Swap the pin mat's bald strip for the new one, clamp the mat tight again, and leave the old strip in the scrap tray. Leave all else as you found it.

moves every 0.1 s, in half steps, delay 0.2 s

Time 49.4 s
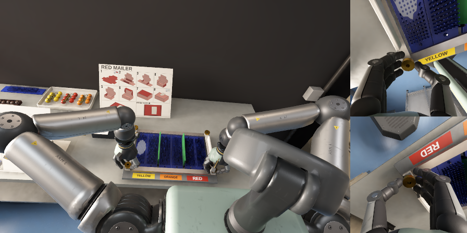C543 R563690370500600502410499543026t500479645i523518646m500522647r477516647e630585362 L466689370500600502590501457026t500521645i523483647m500478647r477482646e411594326

R500498500501414497500t500530483i500485493m500477492r500483492 L503498498499414498500t500469483i500516493m500522492r500515494e503498505
R500498500499398498500t500526486i500490496m500478493r500489496e492486495 L502498499499398498500t500474486i500510495m500521492r500509496
R498496501498392497500t500524488m500477493 L497498499501392497500t500477489i500505499m500524492r500505499
R495496499500392496500t500520490i500500501r500500501 L496498498501392497500t500483492i500499501m500521494r500499501
R493496497500392496500t500517492i500502502m500480494r500502502e488486496 L495498496501392497500t500486494i500497502m500520494r500497502e501504502
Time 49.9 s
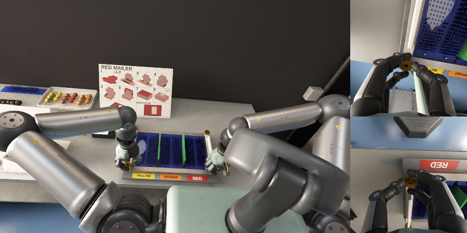C543 R564691370500600503402500478022t500485643i523504641m500524647r477501640e629583360 L467689370500600502598500522022t500514643i523498641m500475647r477496641e412594327

R495496496500392496500t500515493i500504502m500482495r500503502 L497498495499392498500t500489495i500495502m500518495r500495502
R497496495500392496500t500512495i500504502m500484496r500504502e485484495 L497498495499392498500t500491496i500495502m500516496r500495502
R497498495500392496500t500510496i500505502m500485496r500504502 L499498494501392497500t500493497i500495502m500515497r500495502
R497498495501394497500t500509497m500486497r500504502e487486494 L499498494502394499500i500496502m500516497e498504501
R497498495499392498500t500508496i500503501m500485496r500504501 L500498496502392499500t500491497i500498501m500515496
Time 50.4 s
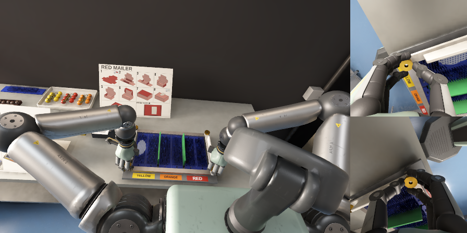C543 R563691371500600502468502405022t500484644i523506643m500524647r477503642e627579359 L466689371500600502531498595023t500516644i523495643m500476647r477493643e411596327

R499498494498390497500t500508497i500503501m500486497r500503501 L500498496499390498500t500489496
R500498496499392498500t500508497m500488497r500503501e485484495 L500500496499394498500e500502500
R500498496499392498500t500510497r500501501 L500500496502392499500
R500498496501392497500t500510496m500487496 L501498495502392499500t500489496m500512496
R500498496501392497500t500512496i500499500m500486496r500498500e486486492 L502498496500390500500e502502503
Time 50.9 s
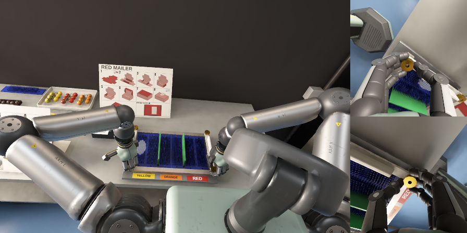C543 R562690371500600502564501423023t500482644i523511644m500522647r477508644e624575357 L465689371500600502436499577023t500518645i523492644m500478648r477490644e410597326

R501498495499390498500t500511496 L502500496499390498500
R501498495499394498500 L502498496500394500500
R502498496499400498500t500509497m500488497r500501500e489486493 L502498496500400500500e501500502
R502498496499436498500t500507497i500501500m500489497 L502498496502436499500
Rt500506498i500502501r500502500
